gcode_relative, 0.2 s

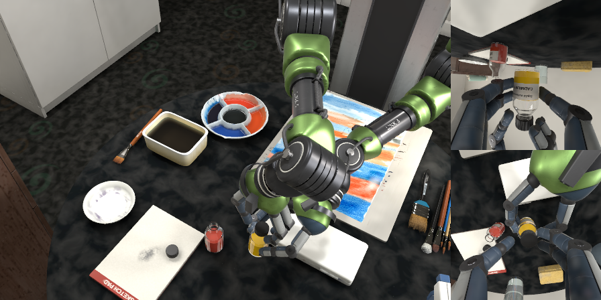R 658 1 149, 0 0 -100, 9 100 0, 37, tips 0 -27 146, 12 26 147, -12 26 147. L 655 5 97, 76 -55 -34, 59 81 0, 31, tips 0 25 144, 12 -24 146, -12 -23 145. Camera 1043 170 835, -56 -36 -75, -54 84 0

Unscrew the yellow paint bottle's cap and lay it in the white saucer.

T1 G91 G1 X0.0 Y0.0 Z0.0 A0.0 B0.0 C0.0 S25.9
T1 M100 (thumb) 0.0 5.9 0.0
T1 M100 (index) 0.0 -5.5 0.1
T1 M100 (middle) 0.0 -4.8 0.0
T2 G91 G1 X0.0 Y0.0 Z0.0 A0.0 B0.0 C0.0 S16.3
